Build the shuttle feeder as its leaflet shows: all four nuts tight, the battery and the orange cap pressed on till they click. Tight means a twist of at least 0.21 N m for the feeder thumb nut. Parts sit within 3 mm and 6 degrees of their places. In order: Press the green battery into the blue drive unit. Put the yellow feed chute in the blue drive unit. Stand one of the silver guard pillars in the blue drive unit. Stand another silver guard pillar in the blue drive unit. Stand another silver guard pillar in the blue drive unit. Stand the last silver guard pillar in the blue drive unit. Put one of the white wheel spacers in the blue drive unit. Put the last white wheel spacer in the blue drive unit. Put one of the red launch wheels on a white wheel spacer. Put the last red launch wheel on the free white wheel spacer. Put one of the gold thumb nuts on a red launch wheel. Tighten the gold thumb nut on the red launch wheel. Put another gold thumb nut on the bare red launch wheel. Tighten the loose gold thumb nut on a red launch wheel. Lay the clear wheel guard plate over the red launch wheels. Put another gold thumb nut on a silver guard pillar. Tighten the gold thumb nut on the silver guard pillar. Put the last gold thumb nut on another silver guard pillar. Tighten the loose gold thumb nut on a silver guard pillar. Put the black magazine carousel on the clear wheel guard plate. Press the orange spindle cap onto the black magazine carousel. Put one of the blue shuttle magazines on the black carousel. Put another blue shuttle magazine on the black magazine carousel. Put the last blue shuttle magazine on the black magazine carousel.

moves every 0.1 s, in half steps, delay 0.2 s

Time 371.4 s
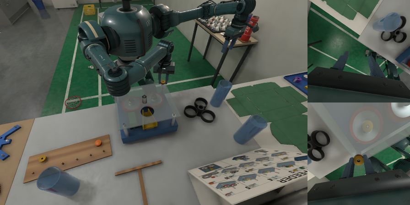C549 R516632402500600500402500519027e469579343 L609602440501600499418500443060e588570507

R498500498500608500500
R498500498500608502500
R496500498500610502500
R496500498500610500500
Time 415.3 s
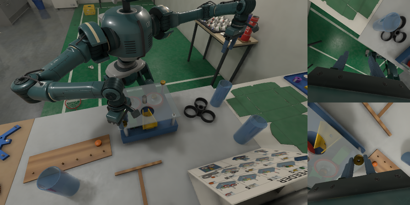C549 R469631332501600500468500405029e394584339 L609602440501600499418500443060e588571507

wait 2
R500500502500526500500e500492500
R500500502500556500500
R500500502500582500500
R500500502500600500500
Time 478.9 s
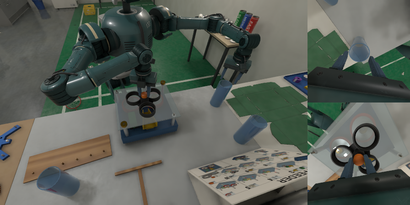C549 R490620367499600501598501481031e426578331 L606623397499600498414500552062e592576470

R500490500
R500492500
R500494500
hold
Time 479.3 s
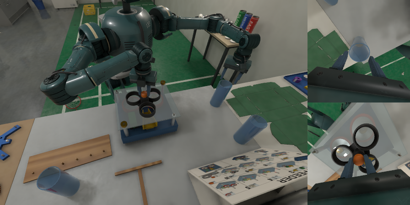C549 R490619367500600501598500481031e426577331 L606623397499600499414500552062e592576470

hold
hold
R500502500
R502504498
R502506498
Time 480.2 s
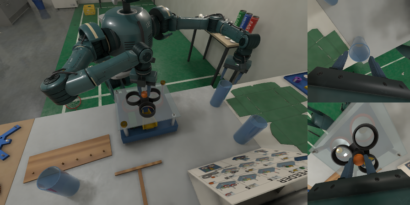C549 R490619367500600501598500481031e426577331 L606623397499600499414500552062e592576470

R502504500
hold
R502502500
hold
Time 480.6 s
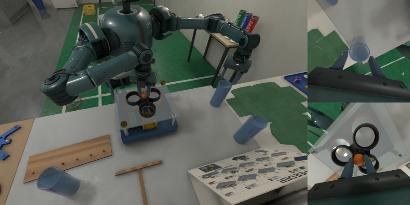C549 R490620367499600501598501481031e426577331 L606623397499600498414500552062e592576470

hold
R500502500
R500504500
R500506500
R500506500
R500508502
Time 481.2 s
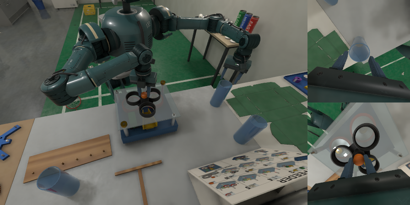C549 R490620367500600501598500481031e426578331 L606623397499600499414500552062e592576470

R502508502
R502510502
R502512502
R502516502
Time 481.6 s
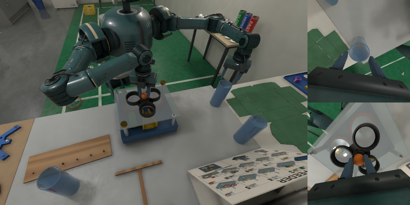C549 R490621367500600500598500481031e426578331 L606623397499600498414500552062e592576470

R502516502
R502520502
R502522502
hold
R504524502
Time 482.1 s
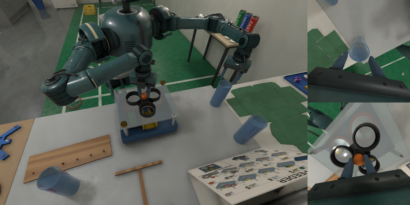C549 R490621367500600500598500481031e426578331 L605623397499600498414500552062e592576470

hold
hold
hold
R502516500
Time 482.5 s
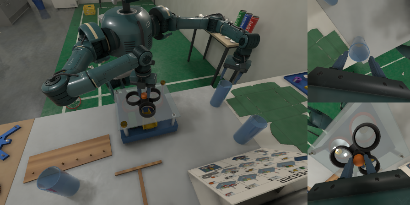C549 R490622367500600500598500481031e426579331 L605623397499600498414500552062e592576470

R502514500
R502510500
R502504500
R502500500
R502498500
R502494500
hold
R502492500
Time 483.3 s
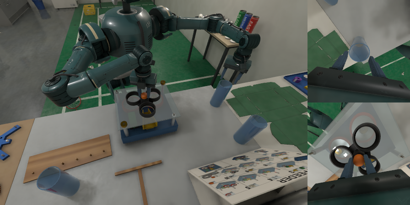C549 R490622367500600500598501481031e426579331 L606623397499600499414500552062e592576470

hold
hold
hold
hold
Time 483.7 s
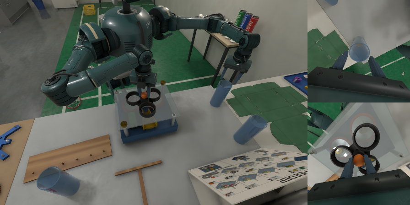C549 R490621367500600501598501481031e426578331 L606623397499600498414500552062e592576470

R500492500
R500486500
R500488500
R500496500
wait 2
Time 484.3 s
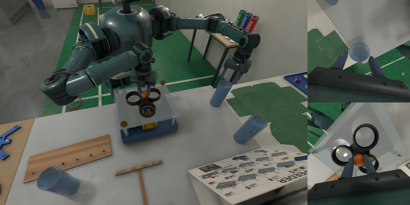C549 R490619367500600501598500481031e426577331 L606623397499600498414500552062e592576470

R500512500
R500522502
R500524502
R502520500
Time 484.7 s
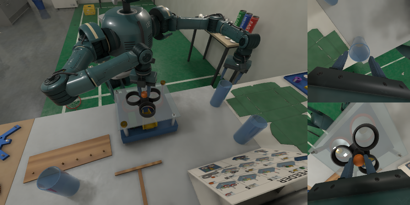C549 R490620367500600500598501481031e426578331 L606623397499600498414500552062e592576470

R502514500
hold
hold
R502508500
R500502500
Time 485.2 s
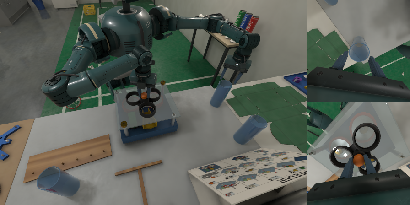C549 R490622367500600500598500481031e426579331 L605623397499600498414500552062e592576470

hold
hold
hold
hold
R502500500500500500515
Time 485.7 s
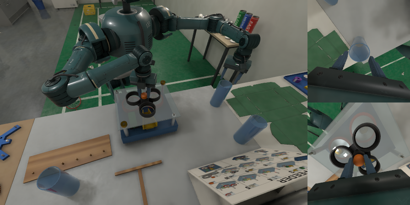C549 R490622367500600500598500481031e425579331 L606623397499600499414500552062e592576470

R502500500500500500509
R500500500
hold
R500498500
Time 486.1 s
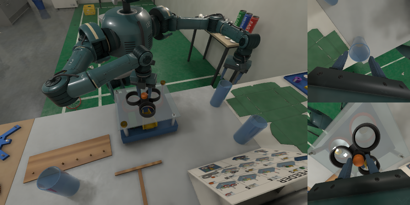C549 R490622367500600500598500481040e426579331 L606623397499600498414500552062e592576470

R502482500
R502466500e502476500
R502472500
hold
R500500500
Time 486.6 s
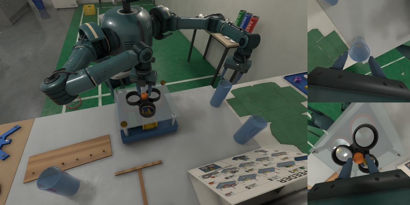C549 R490617367500600500598500481040e426577331 L606623397499600498414500552062e592576470

hold
R500500502500498500460
R500502500
R500504500
R498512500
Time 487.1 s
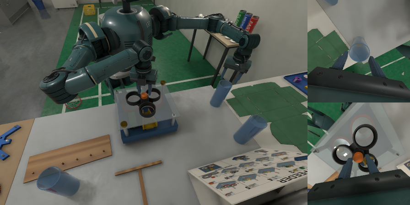C549 R491617367500600500598500481039e426575331 L606623397499600499414500552062e592576470

R498518502
R500528500
R502540498
R504544498
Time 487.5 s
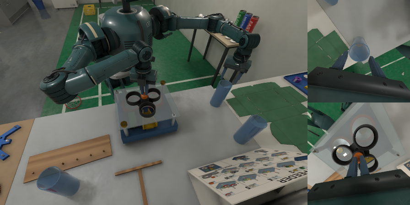C549 R490618367500600500598500482005e426576331 L606622397499600498414500552062e592576470

R504548496
hold
hold
R504504496500500500514 L504504496
R504504496500500500505
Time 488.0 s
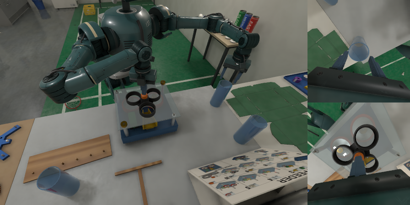C549 R490618368500600500598500482000e426576331 L605622397499600498414500552062e592576470

R504504496
L498496500
hold
R498504500500500500540
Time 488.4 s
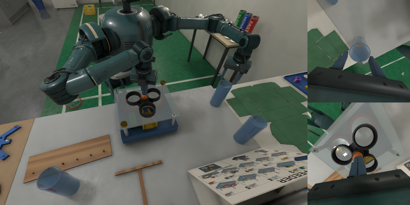C549 R491618367500600500598500482000e426576331 L606623397499600499414500552062e592576470

R498502500500500500540
R496502502500500500540 L500500500
R496502502502500500533
R496502500
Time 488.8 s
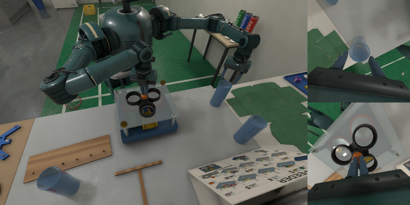C549 R491618367500600500598500482011e426576331 L606623397499600498414500552062e592576470

R496500498
R498498500
R498502502
R500506502
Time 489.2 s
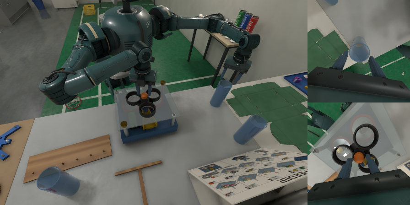C549 R490618367500600501598500482044e425576331 L606623397499600499414500552062e592576470

R500510500
R500512500
R500514500
R500512500
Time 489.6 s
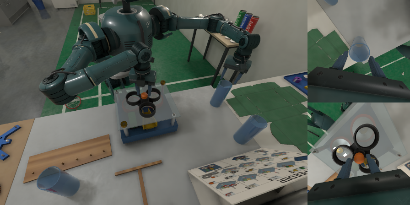C549 R490619367500600501598500482044e425577331 L606623397499600498414500552062e592576470

R500510500
hold
hold
hold
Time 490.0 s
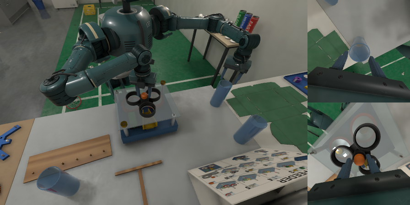C549 R490621367500600501598500482044e425578331 L606623397499600498414500552062e592576470

R502500498500500500497
R502500498500500500496
R502500498500500500497
hold
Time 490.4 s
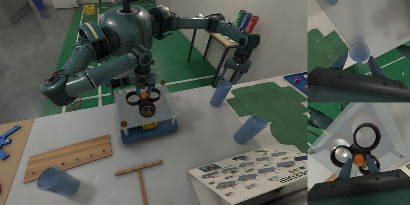C549 R490622367500600501598500482041e425578331 L606623397499600498414500552062e592576470

R500500500500500500497
hold
R500500500500500500497
hold
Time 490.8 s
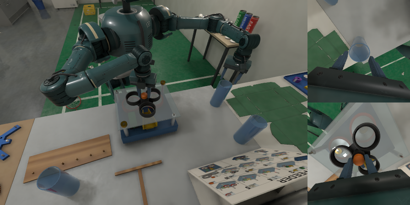C549 R490622367500600501598500482035e425578331 L606623397499600499414500552062e592576470

R500502500500500500497
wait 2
R502500500
R502498500
R502496500
R502494500
R504492500
R504490500
R504494500
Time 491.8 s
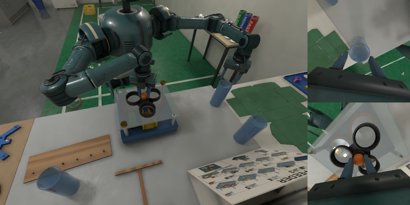C549 R490622367500600501598500482031e425578331 L606623397499600499414500552062e592576470

R502496500
R502496500
hold
hold
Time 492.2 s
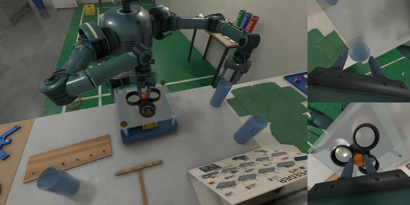C549 R490620367500600501598500482031e425578331 L606623397499600499414500552062e592576470

hold
R502498500500500500490
R502494500500500500490
R502486500500500500490
R502480500
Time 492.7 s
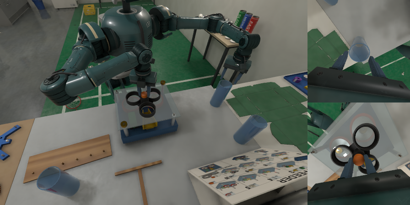C549 R490620367500600501598500482031e425577331 L606623397499600499414500552062e592576470

R500472498
R500468498
R500474500
R500484500
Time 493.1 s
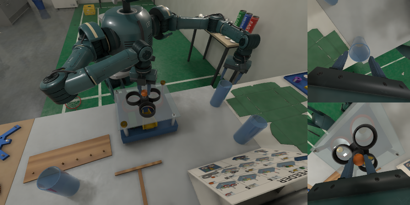C549 R491616367500600501598500482031e426575331 L606623397499600499414500552062e592576470

R500496502
R500508502
R498518500
R498522498
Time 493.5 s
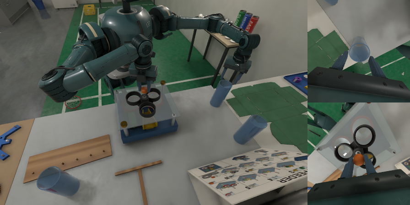C549 R491612367500600501598500482031e426574331 L606623397499600499414500552062e592576470

R498522498
R500522498
R500516500
R500508502
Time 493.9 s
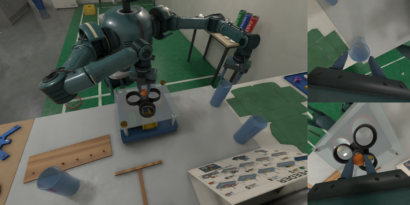C549 R490616367500600501598500482031e426576331 L606623397499600498414500552062e592576470

hold
R500502500
hold
R500500500
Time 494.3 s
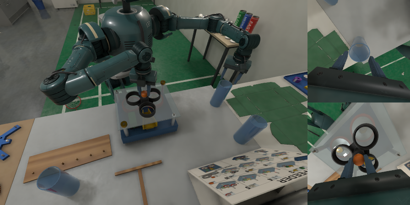C549 R490618367500600501598500482031e426577331 L606623397499600498414500552062e592576470

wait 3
R500502500
R500504502
R498506502
R498508502
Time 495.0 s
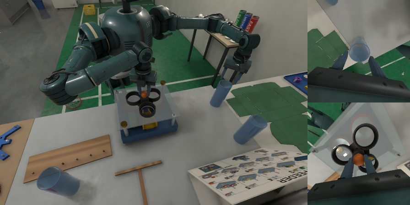C549 R490618367500600501598500482031e426577331 L606623397499600498414500552062e592576470

R500508500
R500510500
R500510500
R500506500
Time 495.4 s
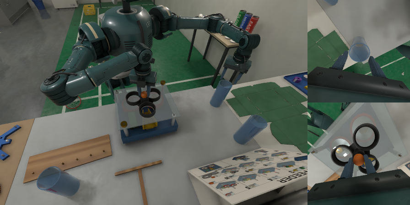C549 R490620367500600501598500482031e425578331 L606623397499600498414500552062e592576470

R500504500
hold
hold
hold
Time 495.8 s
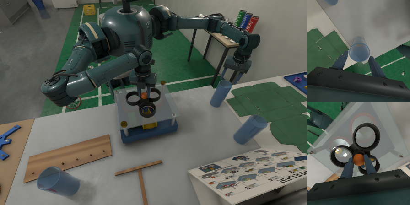C549 R490621367500600501598500482031e425578331 L606623397499600498414500552062e592576470

R500504500
R500506500
R500508500
R500510500
R502512500
R502512500
R502512500
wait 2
R502510500
R502508500
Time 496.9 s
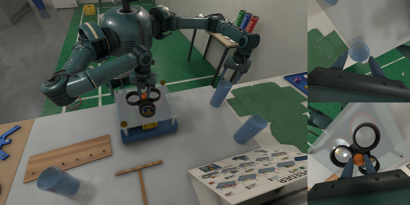C549 R490622367500600501598500482031e425579331 L606623397499600498414500552062e592576470

R502506500
R504504500
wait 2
R504504500500500500509
hold
R502502502
hold
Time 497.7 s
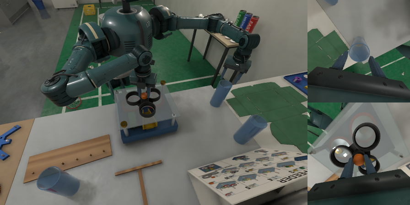C549 R490622367500600500598500482031e425579331 L606623397499600498414500552062e592576470

R502500502500500500509
hold
R502498502
hold
R502496502
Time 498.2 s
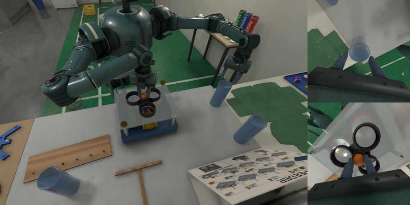C549 R490622367499600500598501482032e426579331 L606623397499600499414500552062e592576470

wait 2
R500496500500500498515
R500498502500500498510
hold
R500502500
hold
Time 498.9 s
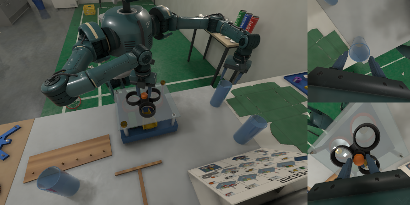C549 R490621367500600500598500482042e425578331 L606623397499600498414500552062e592576470

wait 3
R498490498500500500540 L500500500500500500530
R496478496500500500540
R496462492500500500540
R491454486500500500538
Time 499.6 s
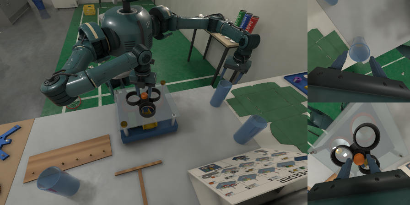C549 R490620367500600500598500482049e425578331 L606623397499600499414500552071e592576470

R479460469500498500500
R460474452500496500500
R445484434500494500500e418496511
R437488422500492500500
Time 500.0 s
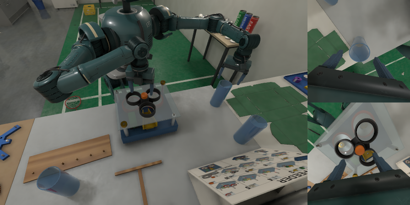C549 R488613364500600500598500482081e422575331 L606623397499600498414500552092e592576470

R433488419500492500500
R429488419500492500500
R431490421500492502500
R433492421500492502500
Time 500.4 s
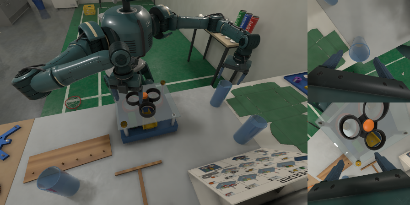C549 R473609346501600501599500488092e404575334 L606623397499600499414500552092e592575470

R433498423500492500500
R433500423498492500500
R433502421498492500500
R435504422498492500500
